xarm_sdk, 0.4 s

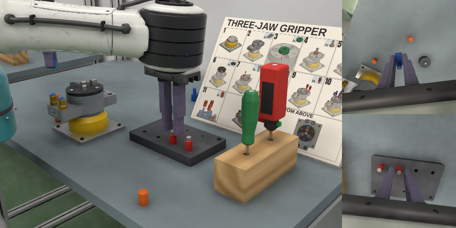R 454 -154 62, 0 0 -100, -24 97 0, 26. L 302 298 148, 2 1 -100, 59 81 2, 17. Base. Camera 53 -853 414, 46 81 -37, 86 -50 -3
right.set_servo_cartesian([453.5, -153.6, 62.3, -179.9, -0.2, -166.2])
right.set_gripper_position(175)
left.set_servo_cartesian([301.8, 298.3, 147.5, 179.1, 0.6, 143.8])
left.set_gripper_position(115)
base.move(0.0, 0.0, 0.0)

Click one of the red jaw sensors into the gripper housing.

right.set_servo_cartesian([453.6, -154.2, 59.3, -179.9, -0.2, -166.2])
right.set_gripper_position(3)
left.set_servo_cartesian([301.7, 298.3, 147.6, 179.1, 0.6, 143.8])
left.set_gripper_position(0)
base.move(-0.1, 0.0, 0.0)
